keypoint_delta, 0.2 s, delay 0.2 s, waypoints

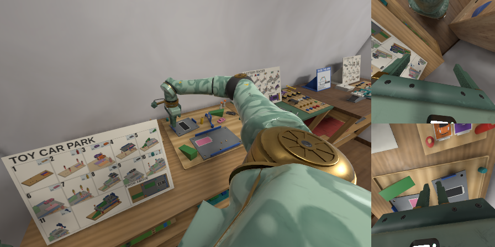R -70 432 540, -1 100 0, -46 -1 89, 18. L -320 279 -24, 1 100 0, -58 1 -81, 110. Base. Head -54 39. Camera 542, 0 62 78, 100 0 0

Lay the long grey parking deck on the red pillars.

R623509513501500502499500501 L501500500497498500499500498 B500500499
